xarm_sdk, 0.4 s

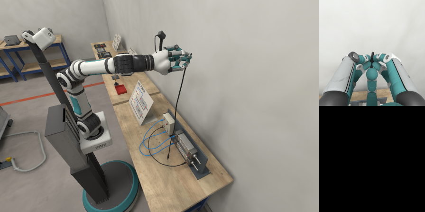R 550 -343 843, 99 -10 -7, -11 -58 -81, 16, tips 0 -19 146, 18 -6 147, 6 6 144, 12 -17 93, -7 -6 145. Base. Camera 197 -819 1090, 33 68 -65, 90 -43 1
arm.set_servo_cartesian([550.4, -342.6, 843.4, -94.7, -35.7, -92.8])
arm.set_gripper_position(88)
arm.move_thumb(0.0, -18.7, 146.5)
arm.move_index(17.7, -5.8, 146.6)
arm.move_middle(6.3, 6.3, 144.5)
arm.move_ring(12.4, -16.9, 93.0)
arm.move_little(-7.2, -5.8, 144.6)
base.move(0.0, 0.0, 0.0)

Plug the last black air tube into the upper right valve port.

arm.set_servo_cartesian([549.1, -344.8, 842.7, -95.0, -35.9, -93.3])
arm.set_gripper_position(68)
arm.move_thumb(0.0, -18.5, 146.4)
arm.move_index(17.4, -6.0, 146.5)
arm.move_middle(-2.8, -2.7, 136.8)
arm.move_ring(12.1, -16.6, 93.0)
arm.move_little(4.3, 0.9, 136.4)
